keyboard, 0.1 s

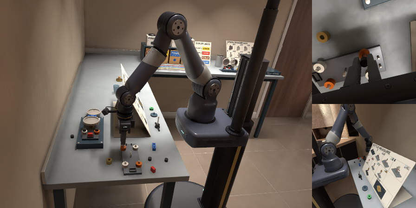R -85 614 877, 0 100 0, -20 0 98, 15. Base. Camera 676, 5 43 90, 99 -11 0

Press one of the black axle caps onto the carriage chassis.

> d1 f2 x6
